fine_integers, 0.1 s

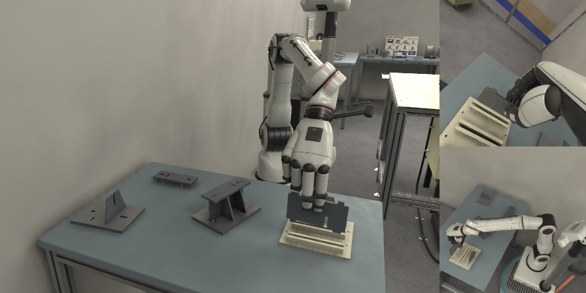R 616 218 125, 0 -1 -100, 100 -2 0, 0, tips 21 56 176, 33 77 178, 9 77 178, -14 58 81, -31 59 73. Base. Camera 1343 280 547, -86 -36 -37, -38 93 -2
61566,21850,12536,22404,21941,-130,0,2129,5611,17637,3267,7742,17789,908,7681,17819,-1418,5838,8084,-3072,5864,7315,0,0,0

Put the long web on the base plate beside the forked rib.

61940,19187,16738,22410,21960,-164,0,2545,8980,16179,2964,6125,17121,741,5915,16847,-1418,6038,7984,-3072,5964,7215,-1,19,1
